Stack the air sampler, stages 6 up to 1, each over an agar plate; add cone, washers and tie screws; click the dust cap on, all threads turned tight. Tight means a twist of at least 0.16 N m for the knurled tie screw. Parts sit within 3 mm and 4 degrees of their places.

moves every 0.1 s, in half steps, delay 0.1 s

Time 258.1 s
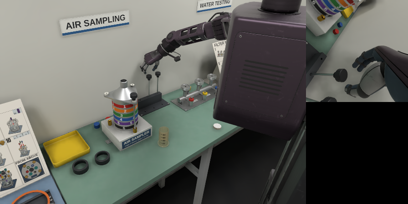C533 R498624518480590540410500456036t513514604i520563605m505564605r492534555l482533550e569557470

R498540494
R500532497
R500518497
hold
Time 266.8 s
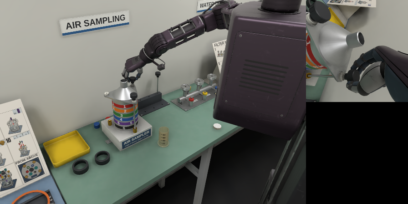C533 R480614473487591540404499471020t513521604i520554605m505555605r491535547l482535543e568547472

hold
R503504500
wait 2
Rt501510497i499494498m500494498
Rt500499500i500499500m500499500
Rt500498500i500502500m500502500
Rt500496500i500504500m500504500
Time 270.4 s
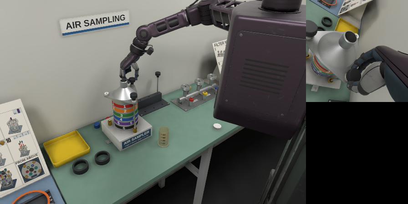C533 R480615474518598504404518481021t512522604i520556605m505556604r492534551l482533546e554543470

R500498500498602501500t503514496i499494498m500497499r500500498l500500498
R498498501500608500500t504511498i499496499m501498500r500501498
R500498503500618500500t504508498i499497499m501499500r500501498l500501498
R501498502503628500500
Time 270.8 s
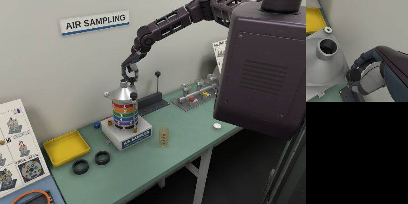C533 R480614474516598491414518548022t511521605i520556605m505556605r492534549l482533544e555538471

R501498502503632500500t503508498r500501499
R502500499502632499500t502509498
R502500499500634500500t503512497i499495499m500497499e425488475
R503498497502634499500t503514497i499494499
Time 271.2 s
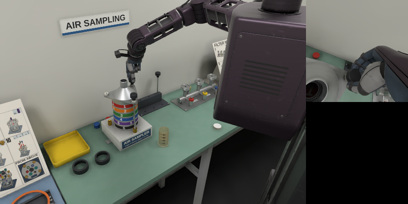C533 R480615474503598482482518597023t511521604i520557605m505557605r492535548l482534543e547541468

R504498499502630499500t503513497i499495499m500496499
R503498497502604499500t502506499i500498499m500498499
R503498500502566499500t500499500i500501500m500501500
R502498499502526499500t500497500i500503500m500503500
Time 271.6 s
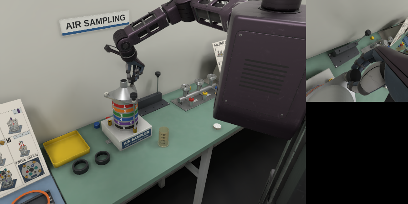C533 R480615474490598486555517582023t511521604i520557605m505557605r492535548l482534543e533538463

R502498499499494498500t501496500i500504500m500504500e483462486
R500498500499450498500e502462499
R498496501500408500500t501498500r500500501l500500501
R499498496500380500500i500501500r500498502l500500502e561500534
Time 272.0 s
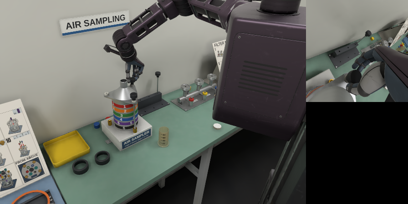C533 R480615474493599484543517589031t511517604i520561605m505561605r492535548l482534543e530532460

R499498496500370500500r500499505l500499502e583522542
R497498497500370500500t501500500i500501500l501499505e586540539
R496498498500368500500r500499503
R496498495500372500500r500499502l500499503
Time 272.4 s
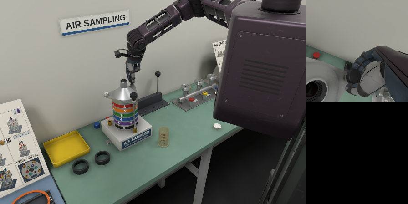C533 R480614474508598484460518590032t512517604i520562605m505561605r492534552l482533547e544534467

R496498493500376500500m500501501r500500502
R498498494498384501500r500500502l500500501
R499498496498392501500
R500498497501400502500
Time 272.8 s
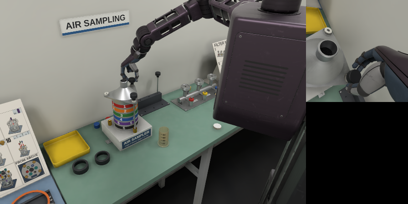C533 R479614473518598494407519532032t512517604i520562605m506562605r492533555l482533549e553536470

R500498494501402502500l500500501e506536500
R500500494500400500500e500556497
R502500493500406500500t500505500i500496500m500494500
R503500495500430500500
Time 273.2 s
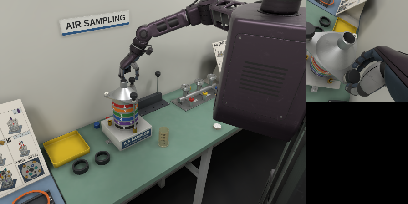C533 R479614473517598506407518468032t512517604i520562605m506562606r492533555l482533550e554542470

R500500494500458500500t500505500i500496500
R500498497500482500500t500502499i500501500m500499499
R500498497t501508498i499498499m500497498r500501499l500500499
Rt501515496i499495499m500494497r500500498l501500498
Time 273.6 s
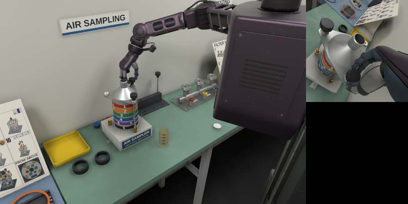C533 R480614473515598510418518445025t513519604i520559605m505557605r492533555l482533550e552547469

Rt501518495i499493498m499492497r500500497
Rl501500498
R499498496500506500500t501518495i499492499m499491498r500500498l500500498
R499498496500518500500t502519494i499492498m500492497r500500498l500500498
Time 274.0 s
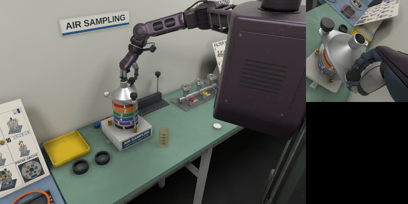C533 R480615473515598510418518445022t513521604i519557604m505555604r492533552l483533548e552547469

R499498498502546499500t502520494r500500498l500500498
R500500500503576500500t502519494i499494498m500493497r500500498
R500498500501596502500t502517495m500494498r500500498l500500498
R500498500501604502500i500495499r500501498
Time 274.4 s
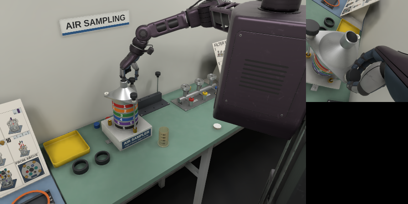C533 R480615474518598505404518478021t512521604i519556605m505555604r492533550l482533546e554545470

R500498500498606501500t502516496m500494498l500501498
R500500500500614500500t502515496
R500500500500620500500t503514496m500495498r499501499
R500500500500628500500t503513497i499495499l500501499
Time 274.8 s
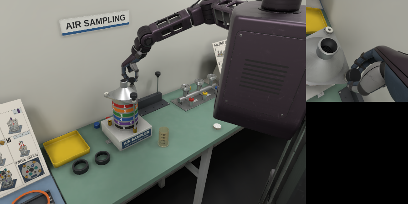C533 R480615474516598492414518547021t512522604i520557605m505555605r492534548l482534544e556542471

R501498502500630500500t503512497m500495499
R502500499500632500500i499496499r500501499e435498482
R502500499502632499500m500496499
R503500497502632499500t503512497
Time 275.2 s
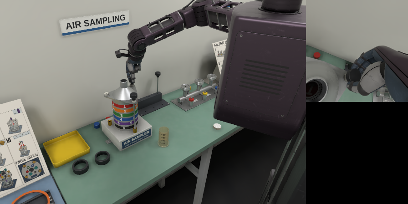C533 R480615474503598482480518596022t512521604i520557605m505555605r491535547l482535543e548543469

R503500497500632497500t503511498r500501500
R503498497500610497500t501505499i500498500m500498500
R502498499502572499500t500499500i500501500m500501500r500499500
R502498499500528500500t500498500i500502500m500502500r500499500e465460477
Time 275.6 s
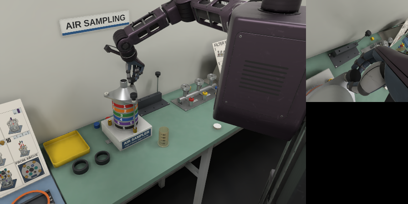C533 R480614474491599486554517582023t511521604i520557605m505556605r492536547l482535543e533537463

R502498499499498498500t501496500i500504500m500504500
R500498500499456498500
R499500498499412498500i500501500
R499498498500380500500i500501500m500502500r500500503l500500502e561500534
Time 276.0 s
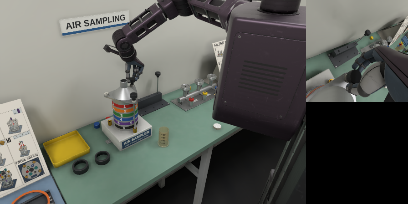C533 R480615474493599484544517588030t511517604i520561605m505560605r492535547l482535543e530532460

R499498496500370500500t501500500r500499503l500499502e581524542
R498498494500370500500i500501500r500499506l500498505e591542541
R496498495500370500500i500501500m501501500l500499503
R497498497498374501500
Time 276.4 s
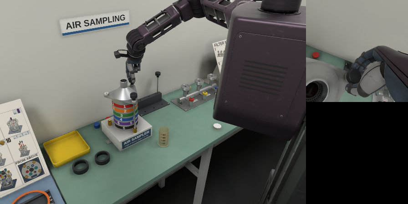C533 R480615474508598484461518590032t512517604i520561605m505561605r492534552l482533546e544535467

R498498494498378501500r500500502l500500501
R498498494498384501500r500500502l500500501
R498498494500392500500
R499498496501398502500l501500502
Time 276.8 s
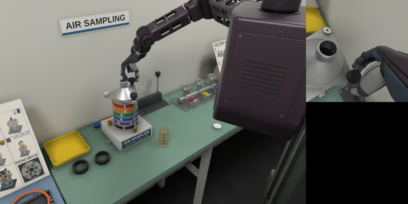C533 R480614473517598494408518533032t512517604i520562605m506562605r492534555l481533548e553537470

R499500496501400502500
R500500494500398500500e500554497
R502500493500404500500t500505500i500496500m500495500
R503500495498428501500
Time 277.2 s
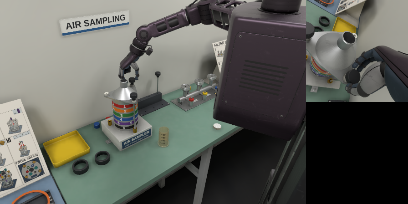C533 R479614473517598506407518468032t512517604i520562605m506562605r492534555l482533550e554542470

R502498496500458500500i500496500m500495500
R500498497500482500500t500501500i500501500m500499500
Rt501507499i499499500m500498499r500500499l500500499
R500498497t501515496i499495499m499494497r500500497l500500498
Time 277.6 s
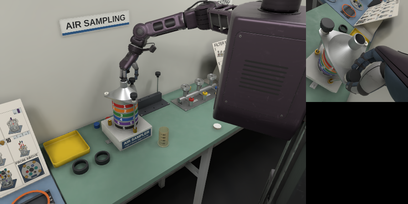C533 R480615473515598509418517445026t513519605i520559605m506557605r492534555l482533550e552547469

Rt501521494i499491498m499492497
Rt501519494l500500498
R499498496502508499500t501520494i499491498m500491497r500500498l501500498
R497498497502518499500r500500498
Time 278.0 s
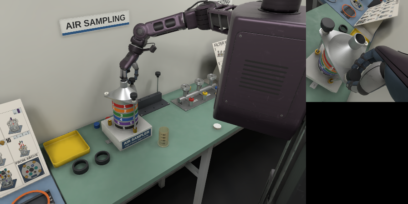C533 R480615473515598509418517445021t513522604i520557605m505556604r492534553l482533547e552547469

R499498498500544500500t501519494i499492498r500500498l500500498
R498498501501576502500t502517495i499494498m500493498r500500498l500500498
R498498501501598502500t502515496i499495499m500495499r500500498
R498498501500604500500t501512497i499496499m500496499r500500498l500501498
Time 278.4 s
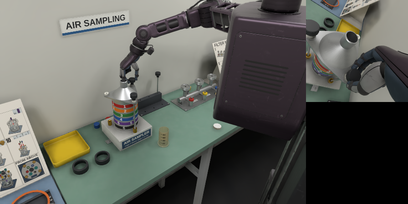C533 R480615473518598504404518478021t513521604i520556605m505555605r492534550l482533545e555545470

R498500501500606500500t501511497i500497499r500501498e504494502
R498500501500612500500t501509498m500496499
R501498502501620502500m500497499l500501499
R501498502501626502500r499501499
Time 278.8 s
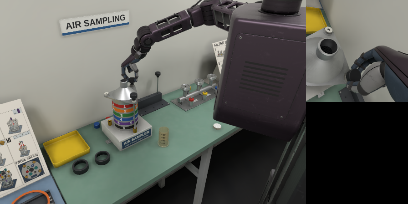C533 R480615474516598492414518547022t512521604i520556605m505556605r492535548l482534543e556543471

R501500502500632500500t502511497m500496498
R503500500500632500500t502512497e435490482
R504500499500634500500r500501500
R503500497502632499500t503515496i499495499m500494498e406448467
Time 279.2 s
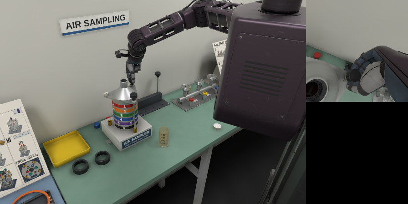C533 R480615474503598482480518596022t512521604i520556605m506556604r491535547l482535543e549544469

R505500496500632497500t503516496i499494499
R504496499500608497500t502507498i499497499m500496499
R503498497500572497500t500499500i500501500m499500500r500499500
R502498499500530500500t500497500i500503500m500502500e468460478
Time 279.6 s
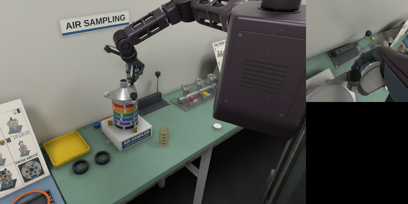C533 R480615474491599486554517582022t512521604i520556605m506556604r492536547l482535543e533538463

R502498499500498500500t501496500i500504500m500504500
R500496500500456500500
R499498498499412498500i500501500e534482518
R497498497499380498500i500501500m500502500r500500503l500499503e559496531
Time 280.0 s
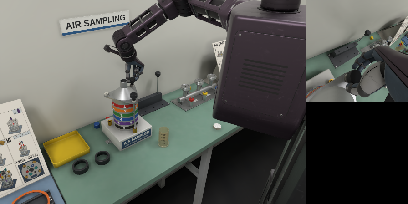C533 R480615474492599485545517588030t512517604i520560605m505560605r492535547l482535543e530532461

R499500496499370498500r500499503l500499502e579522540
R497498497500370500500i500502500r500499506l500498505e591538541
R497498497501368502500i500502501m500501501l500499503
R496498495501372502500l500500503
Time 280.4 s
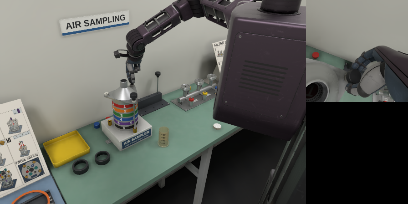C533 R480615474508598484462518591032t512517604i520561605m506562605r492534552l482533546e543535467

R498498494498376501500r500500502l501500501
R498498494498384501500r500500502l501500501e526496506
R499498496498396501500l500500501
R499498496500402500500l500500501e511520504
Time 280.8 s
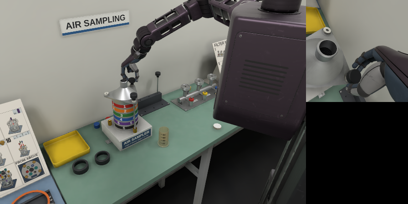C533 R480615473517598494408518534033t512516604i520562606m506562606r492534555l482533548e553536470

R499498496500404500500l500500501
R500500494500402500500e504564499
R502500493500402500500t500504501i500494500m500494500
R503500495500426500500
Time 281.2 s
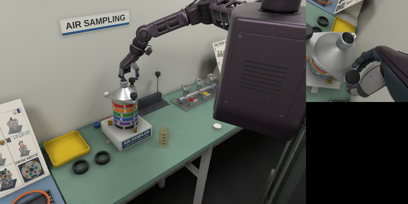C533 R479615473517598505406518471033t512516604i520562606m506562606r492534556l482533550e554542470

R502498496501452502500t500505500
R502498496501478502500t501503499i500498499m500498499
Rt500504500i500499500m500499500
Rt500504500i500499500
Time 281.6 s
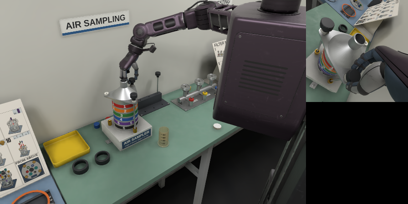C533 R480615473514598510418518445024t513519605i520557605m505557605r492534556l482533550e552547469

Rt500506498i500497499m500497499
Rt501512497i499494499m500494498r500500498l500500498
R500500497500506500500t501510497i499495499m500495498l501500498
R500498497500516500500t501509498i499496499r500500497
R499498498500538500500t501508498m499497499l501501498
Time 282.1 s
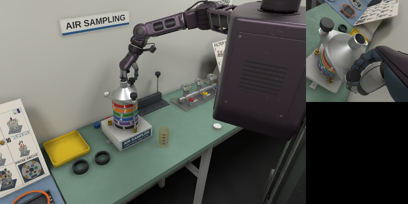C533 R480615473515598509417517447022t512520604i520556605m506556605r492534554l482533548e552547469

R498500501502570499500i500497499r500500498l500500498
R498498501502594499500r500500498l500500498
R500498500501602502500t501510498i499496499r500500498l500500498
R500498500500606503500t501511498m500496499r500500498
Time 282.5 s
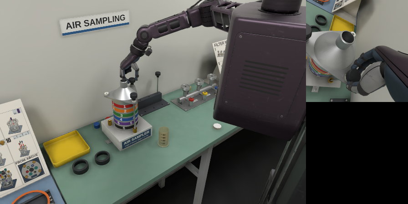C533 R480615473519598502402519491022t513520604i520556605m505556605r492534551l482533546e555544470

R501498502498610501500i499495499r500500498l500501498
R501498502500618500500r500500498
R501500502500626500500t501508498i499496499r500501498
R501500502501630502500t501506499i499497499m500497499e457510490
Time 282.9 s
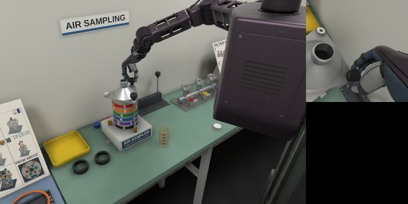C533 R480615474515598489422518560022t512521604i520556605m505556605r492534549l482534544e556542471

R503498500501632502500t501505499m500498499e442494484
R504500499502634499500i500498500r500501501l500500501e421468476
R503500497500634500500t502506499
R505498496502634499500t502507498m500497499
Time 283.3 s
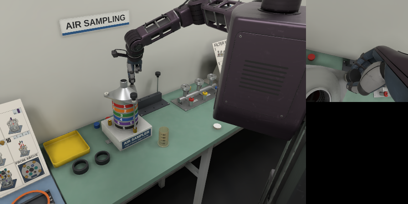C533 R480615474501598482498518598023t512520605i520556605m505556605r492535549l482535544e545541468

R505498496500614500500t501504499m500498499
R503498497500578500500t501500500i500500499m500499500r500500499l500500499
R502498499500536500500t500498500i500502500m500502500e459460474
R502498499500502500500t500496500i500505500m500504500
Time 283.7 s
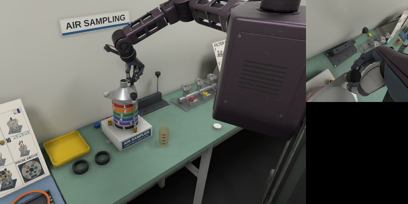C533 R480615474490598486559517579024t511519604i520556605m505557605r492535549l482535544e532537462

R499496498500464500500t500496500m500505500
R499498498499420498500
R499500498499386498500t501499500i500502500r500500502l500500502
R497498497500370500500t501500500r500499503l500499503e572512538
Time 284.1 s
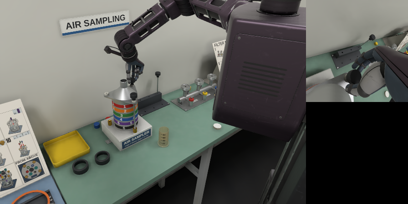C533 R480615474495598483530517594033t511515604i520561605m505561605r492535548l482535543e532532461

R496498495500368500500t501501500l500499502e592536542
R497498497500370500500r500498503l501498503
R497498497500370500500r500498503l501499503
R498498494498374501500
